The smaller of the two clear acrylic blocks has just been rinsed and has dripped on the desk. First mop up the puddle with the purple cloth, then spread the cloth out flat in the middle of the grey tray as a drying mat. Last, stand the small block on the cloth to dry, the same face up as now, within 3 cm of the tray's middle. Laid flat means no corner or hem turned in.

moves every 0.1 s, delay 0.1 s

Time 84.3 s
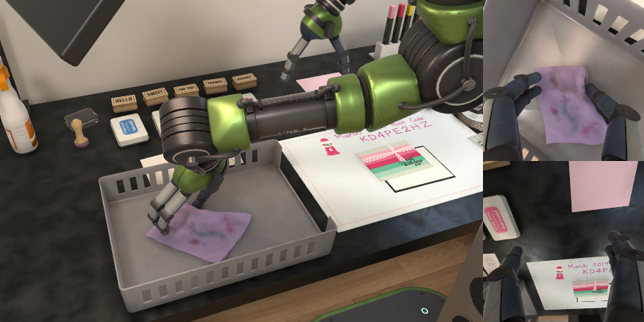C540 R542631488498600501595501533126t500425646i512574647m488574647e626568439 L474648394464593506564521574066t500542646i512459647m488459646e566570384

hold
hold
hold
L500501502
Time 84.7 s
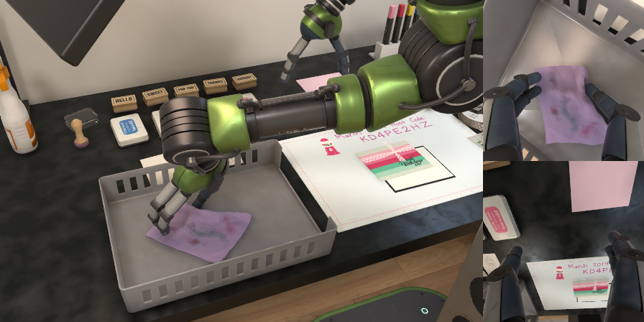C540 R542631488498600501595501533126t500425646i512574647m488574647e626568439 L474648394464593506564520574066t500542646i512459647m488459646e566570384

L499501507
L498501512
L497501515t500501500
L496501516
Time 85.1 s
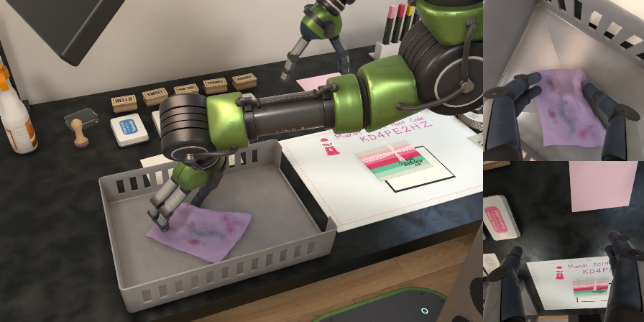C540 R542631488498600501595501533126t500425646i512574647m488574647e626568439 L474648396464593506564521574065t500541645i512459647m488459646e566570383

L496500517
L496501517t500502500
L496501517t500503500
L497501516
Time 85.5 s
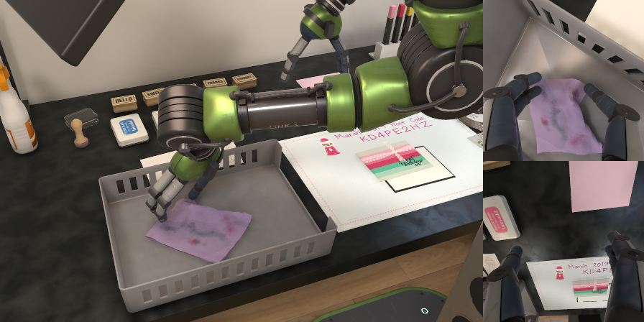C540 R542631488498600501595501533126t500425646i512574647m488574647e626568439 L472648403464593505564521574065t500541645i512459647m488459646e564570381

L497501515
L498501512t500503500
hold
L500501503
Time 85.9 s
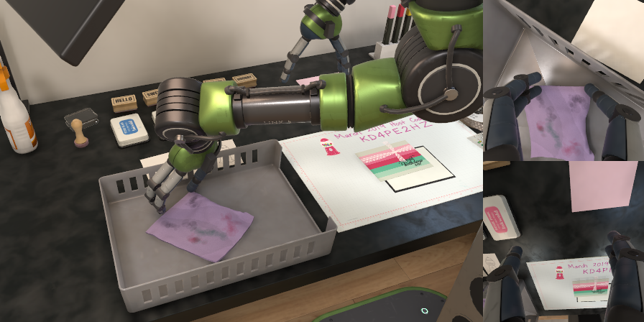C540 R542631488498600501595501533126t500425646i512574647m488574647e626568439 L471648407464593506564521574066t500541645i512459647m488459646e563571380

hold
Lt500503501
hold
L501498499
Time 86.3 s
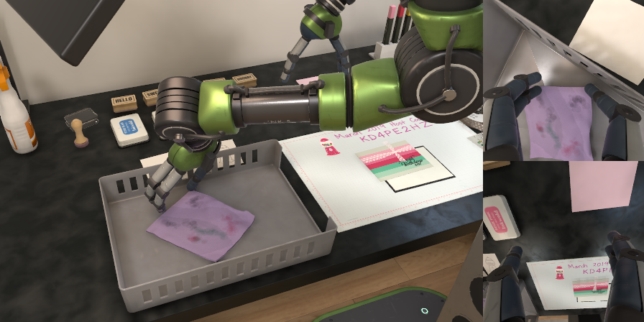C540 R542631488498600501595501533126t500425646i512574647m488574647e626568439 L471648407464593506564520574066t500542645i512459647m488459646e563571380

L501494500
L503489498t500503500
L510485491t500501500
L520485481t500499500
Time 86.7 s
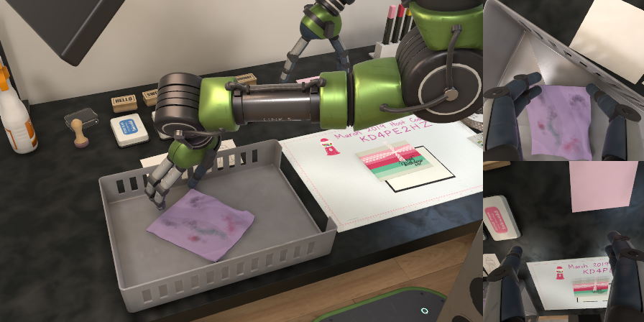C540 R542631488498600501595501533126t500425646i512574647m488574647e626568439 L472645406464593506564521574069t500545646i512459647m488459646e564570380

L531490471t500498500
L537495466
L537498466
L533501470
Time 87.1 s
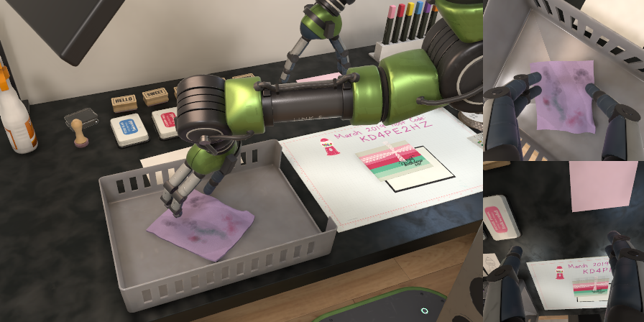C540 R542631488498600501595501533126t500425646i512574647m488574647e626568439 L483643396463593506564521574067t500543646i512459647m488459646e575567384

L524505477
L516510485
L509514491499500500500
L504514495
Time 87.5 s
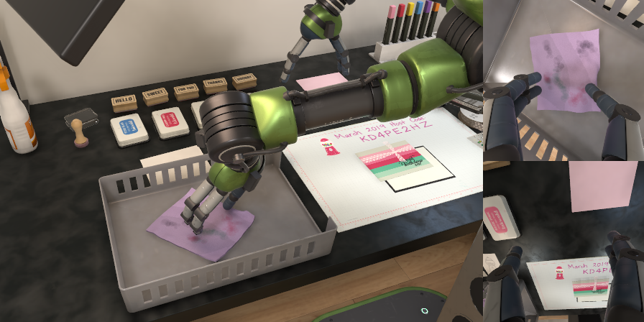C540 R542631488498600501595502533126t500425646i512574647m488574647e626568439 L489645390463593506564521574067t500543646i512459647m488459646e580566389

L502510498
hold
Lt500499500
hold
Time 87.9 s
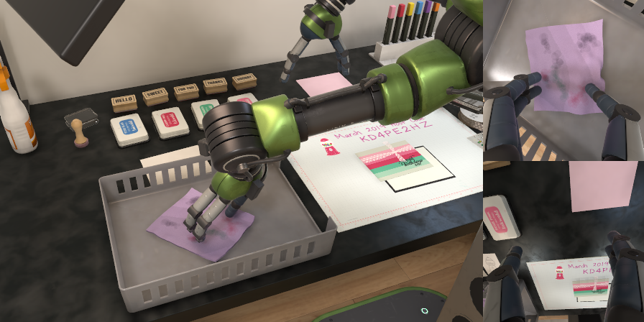C540 R542631488498600501595502533126t500425646i512574647m488574647e626568439 L489648390463593505564521574066t500542646i512459647m488459646e579566389

L500501499
hold
hold
hold
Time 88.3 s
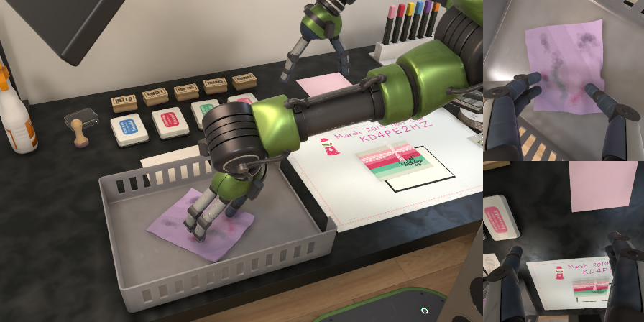C540 R542631488498600501595502533126t500425646i512574647m488574647e626568439 L489648390463593506564521574066t500542646i512459647m488459646e579566389

L501501498
L502501495
L504501493
L505500491
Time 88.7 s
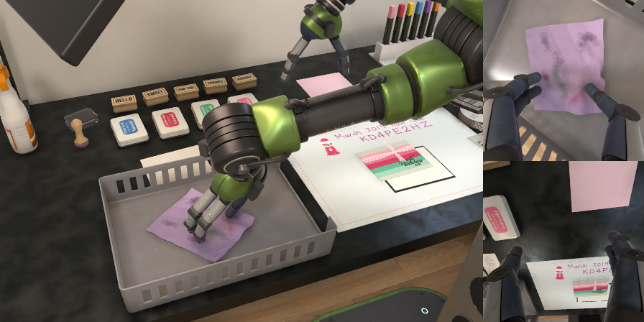C540 R542631488498600501595502533126t500425646i512574647m488574647e626568439 L490648389463593506564521574066t500542646i512459647m488459646e579566390

L505501490
L505501491
L504501492t500500499
hold
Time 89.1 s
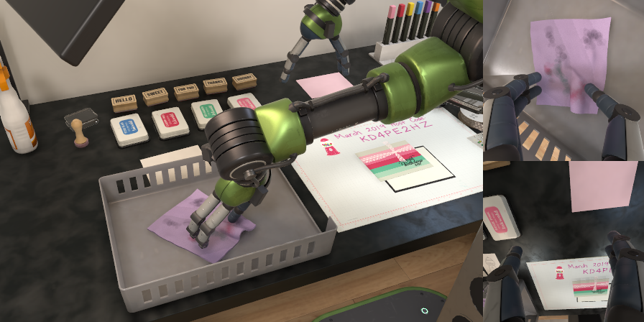C540 R542631488498600501595502533126t500425646i512574647m488574647e626568439 L491648386463593506564521574066t500541645i512459647m488459646e579565392

Lt500501500
L501500499
hold
hold
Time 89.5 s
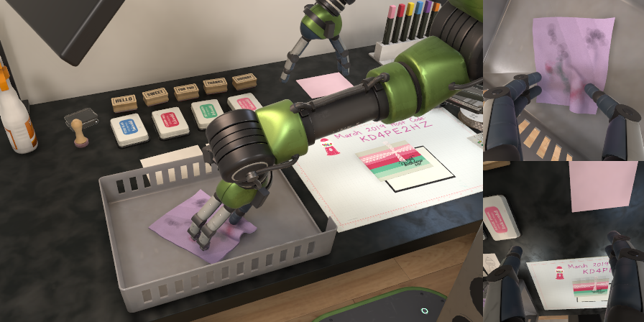C540 R542631488498600501595501533126t500425646i512574647m488574647e626568439 L491648385463593505564521574066t500541645i512459647m488459646e579565392

L501494499
L503489498t500502500
L510486493t500501500
L517489489
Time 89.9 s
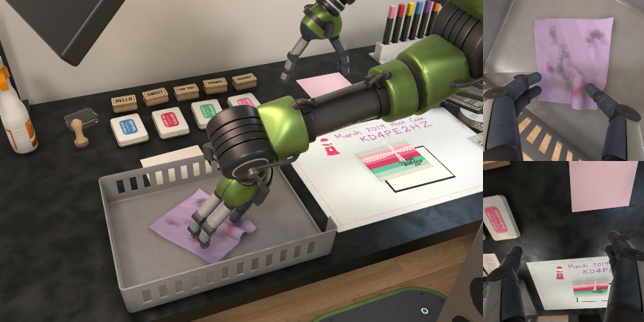C540 R542631488498600501595501533126t500425646i512574647m488574647e626568439 L492646385463593505564521574067t500543645i512459647m488459646e580565392

L519497488t500499500
L517505489
L511510493
L505512496
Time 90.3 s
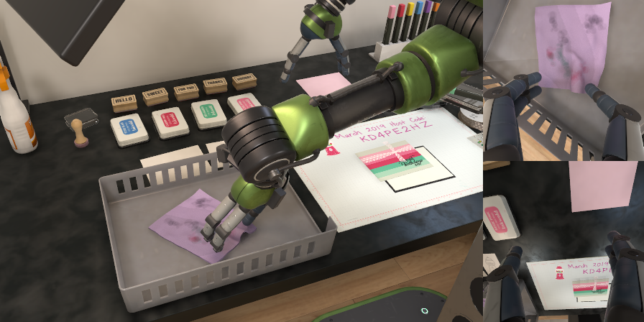C540 R542631488498600501595502533126t500425646i512574647m488574647e626568439 L498646381463593505564521574066t500542645i512459647m488459646e582563399

hold
hold
L501501499
hold
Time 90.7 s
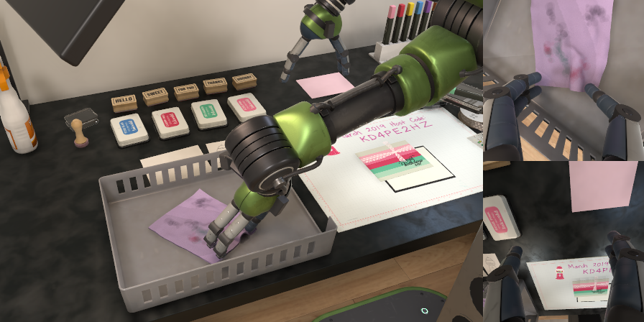C540 R542631488498600501595501533126t500425646i512574647m488574647e626568439 L498648381463593505564521574066t500542645i512459647m488459646e581563399

hold
Lt500501500
hold
L503501501t500501501
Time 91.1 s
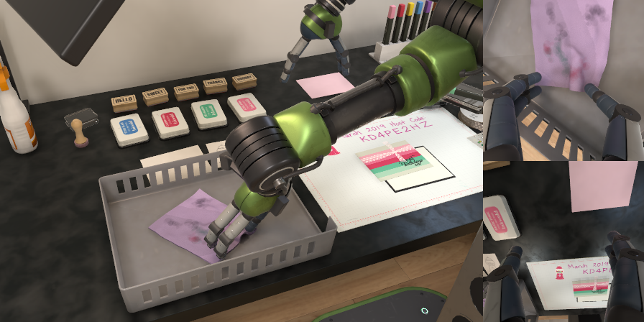C540 R542631488498600501595502533126t500425646i512574647m488574647e626568439 L498648381463593505564521574066t500542645i512459647m488459646e581564399

L507501504
L512501507
L515501509
L516501509t500504500
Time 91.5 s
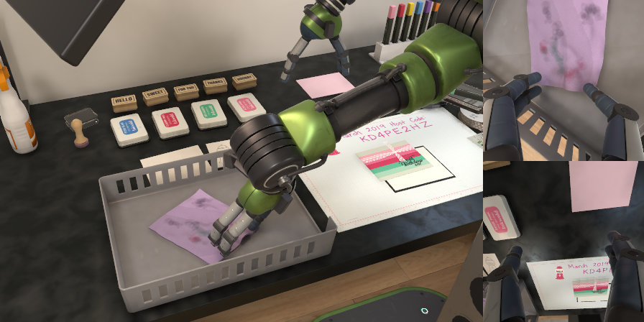C540 R542631488498600501595501533126t500425646i512574647m488574647e626568439 L501648383463593505564521574064t500540646i512459647m488459646e584562400

L516501509
L512501507
L508501504t500504500
Lt500504500
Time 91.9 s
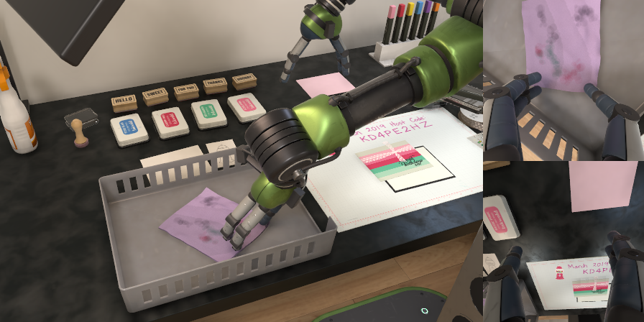C540 R542631488498600501595502533126t500425646i512574647m488574647e626568439 L505648386463593505564521574065t500541646i512459647m488459646e588560400

Lt500504500
Lt500504500
hold
L501498499t500508500i500496500m500496500
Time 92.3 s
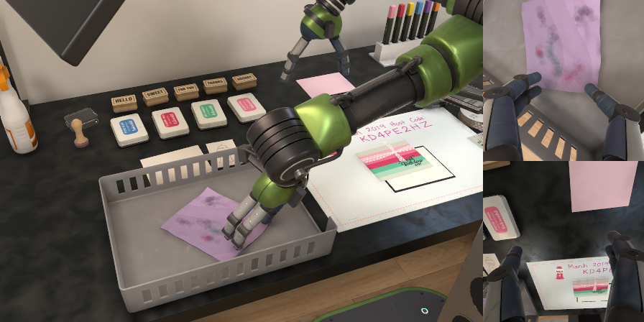C540 R542631488498600501595502533126t500425646i512574647m488574647e626568439 L505648386463593505564521574066t500542645i512459647m488459646e588560400

L501492500t500512500i500493500m500493500
L500482501t500512500m500494500
L496468506t500506500
L489459512501501500500t500498500
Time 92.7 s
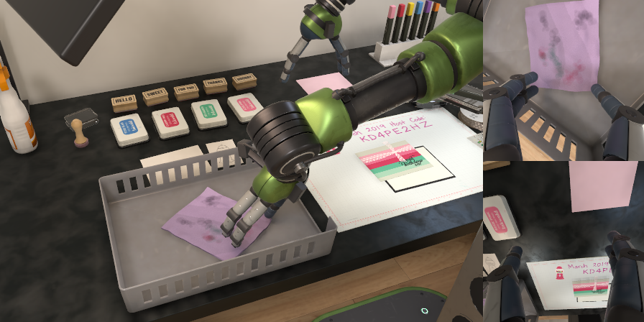C540 R542631488498600501595501533126t500425646i512574647m488574647e626568439 L505643386463593505564521574084t500554646i512453647m488453646e590559400

L477460523502502500500t500495500
L466466534503503500500
L458473543504503500500
L455477548505503499500
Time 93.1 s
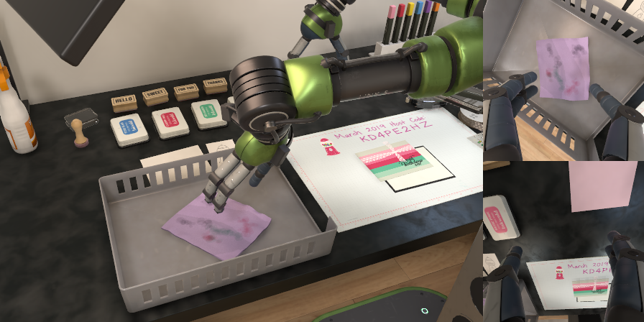C540 R542630488498600501595502533126t500425646i512574647m488574647e626568439 L495630396464593508566520573080t500549645i512452647m488452646e588562386

L453481549505503499500
L452484549505503499500
L451489549505504500500
L450493548505504500500
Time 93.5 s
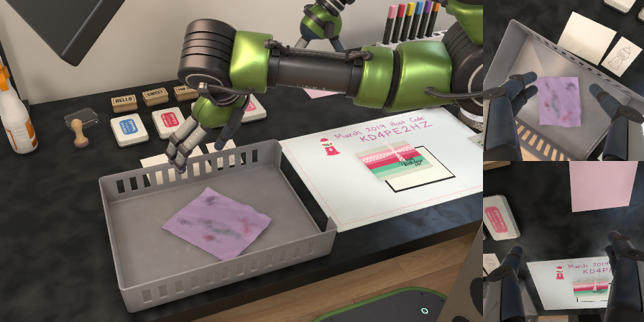C540 R542631488498600501595501533126t500425646i512574647m488574647e626568439 L479625413465593513569515571080t500549645i512452647m488452646e571569377

L450496548506503500500
L450497547505503499500
L450498548505503499500
L450498548505504500500
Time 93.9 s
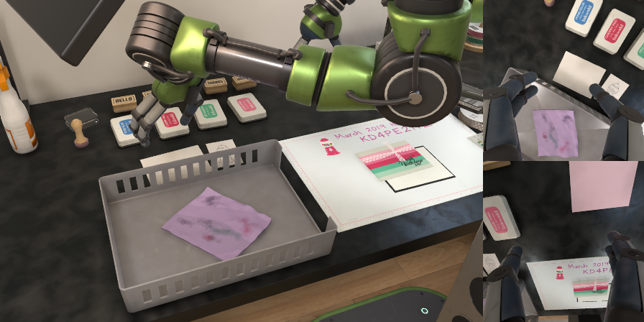C540 R542631488498600501595501533126t500425646i512574647m488574647e626568439 L463624427466592519571512569080t500549645i512452647m488452646e555572379

L450499548505503500500
L450499547505503500500
L450498547504503500500
L451498547504503500500
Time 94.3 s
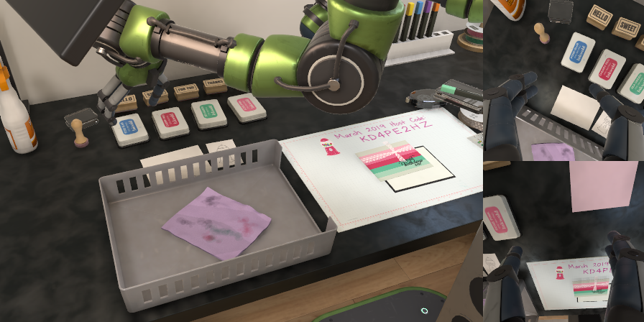C540 R542631488498600501595501533126t500425646i512574647m488574647e626568439 L446624444468591525574508567080t500549645i512452647m488452646e534572386

L451500546505503500500
L452503544505503500500
L454507539
L457511535502502500500
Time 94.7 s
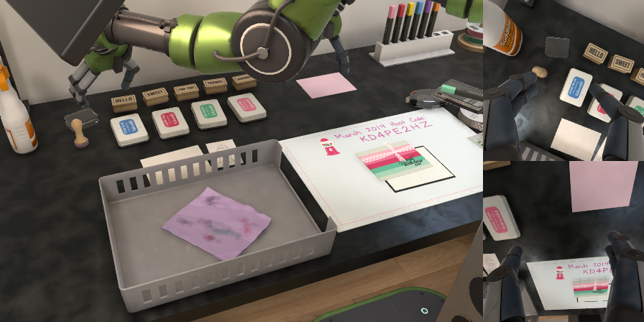C540 R542631488498600501595501533126t500425646i512574647m488574647e626568438 L427626462470590531576504565080t500549645i512452647m488452646e509564398

L460515529
L464517526
L471515520
L479511515
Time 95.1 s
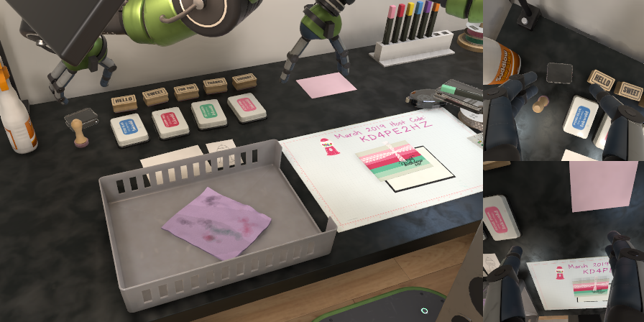C540 R542631488498600501595501533126t500425646i512574647m488574647e626568438 L414631470470590532577503564080t500549645i512452647m488452646e494554405

L489506507
hold
L500499499
L501498499
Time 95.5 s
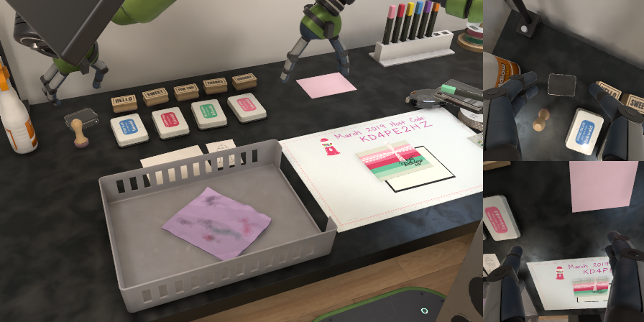C540 R542631488498600501595501533126t500425646i512574647m488574647e626568438 L410634473470590532577503564080t500549645i512452647m488452646e483543411

hold
hold
hold
hold
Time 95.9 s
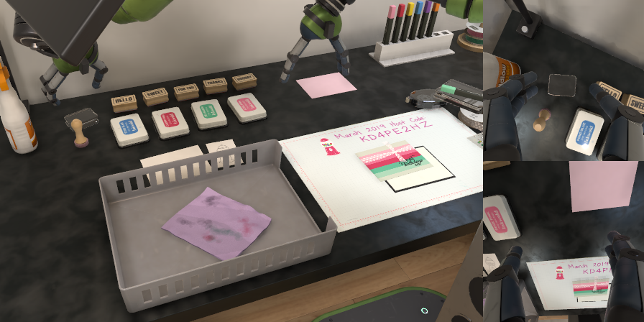C540 R542631488498600501595501533126t500425646i512574647m488574647e626568438 L410634473470590532577503564080t500549645i512452647m488452646e483543411

hold
L503497498
hold
hold
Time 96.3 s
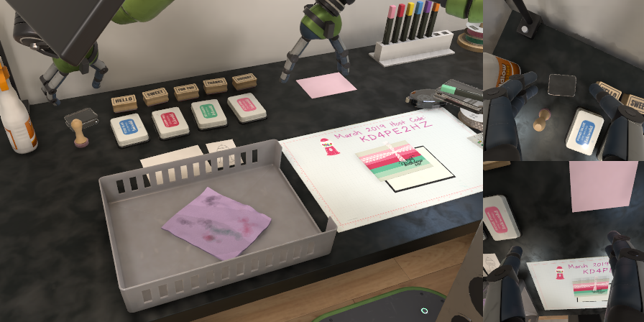C540 R542631488498600501595501533126t500425646i512574647m488574647e626568438 L410633473470590532577503564080t500549645i512452647m488452646e483544411

hold
hold
hold
L502500499e499501501
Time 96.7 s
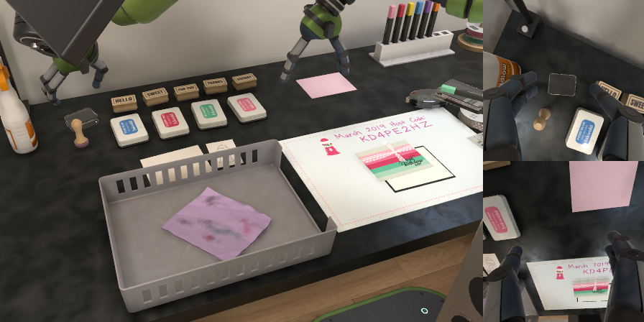C540 R542631488498600501595501533126t500425646i512574647m488574647e626568438 L410633473470590532577503564080t500549645i512452647m488452646e483544411

Re499506501 L502504499e499505501
R501498499e500511500 L502509499e499510501
Re500516500 L501514500e498514501
Re499520501 L501518500e498518501
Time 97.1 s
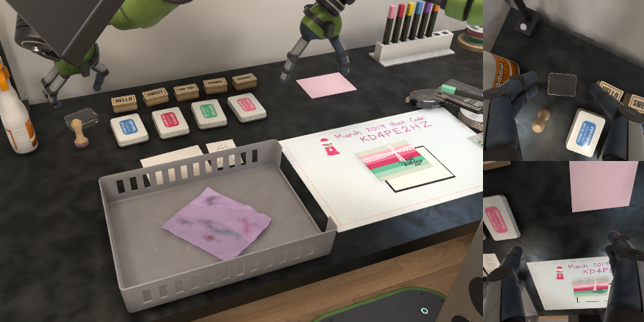C540 R542630488498600501594502533126t500425646i512574647m488574647e627571438 L410636473470590532577503564080t500549645i512452647m488452646e484547411

Re499522501 L501521500e499521501
R501499500e499523501 L502522499e499522501
Re498523502 L502521499e499522501
Re498521502 L502520499e499520501
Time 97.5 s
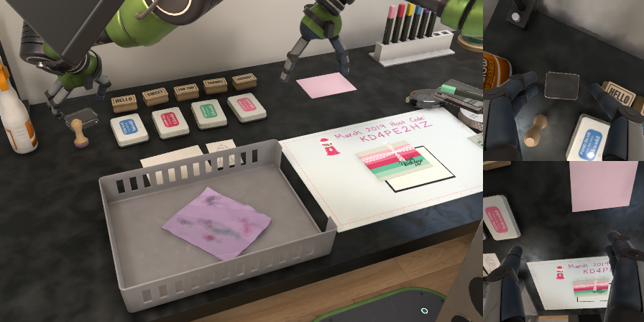C540 R542630488498600501595502533126t500425646i512574647m488574647e627579438 L410644473470590532577503564080t500549645i512452647m488452646e484555411

Re498518502 L501517499e499517501
R501500500e498514502 L501513499e499513501
Re498509502 L501508499e499508501
L502503499e499503501
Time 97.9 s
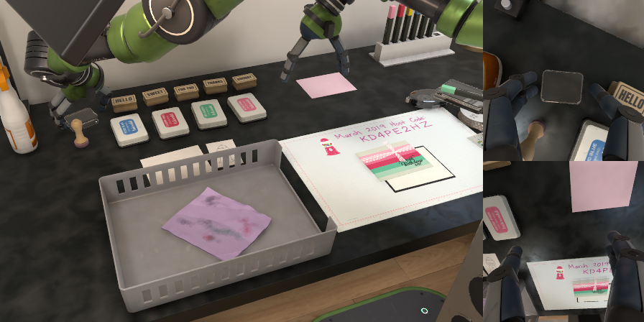C540 R542631488498600501594502533126t500425646i512574647m488574647e626584438 L410649473470590532577503564080t500549645i512452647m488452646e484560411

Le499499501
hold
hold
hold
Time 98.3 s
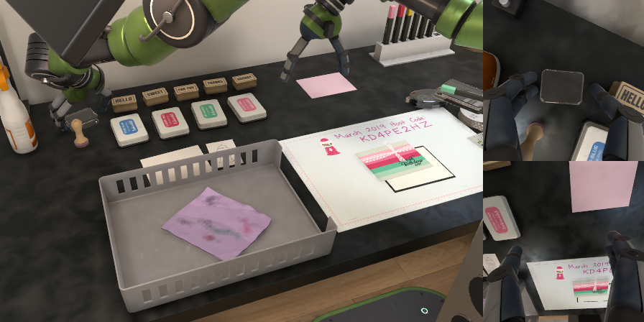C540 R542631488498600501595501533126t500425646i512574647m488574647e626585439 L410650473470590532577503564080t500549645i512452647m488452646e484561411

Lt500498500i500503500m500503500
Lt500495500i500505500m500505500
Li500505500
Lt500495500i500505500m500505500
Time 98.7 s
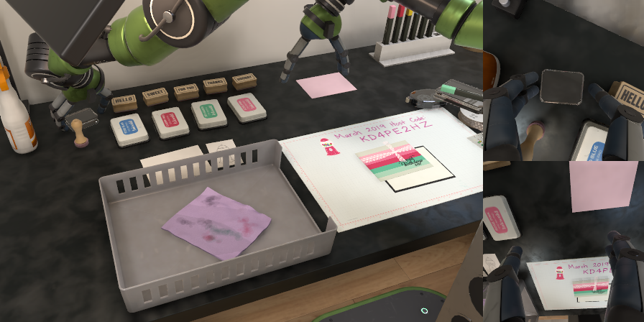C540 R542631488498600501595501533126t500425646i512574647m488574647e626585439 L410650473470590532577503564073t500546645i512456647m488456646e484561411

Lt500495500i500505500m500505500
Lt500495500i500505500m500505500
Lt500495500i500505500m500505500
Lt500495500i500505500m500505500
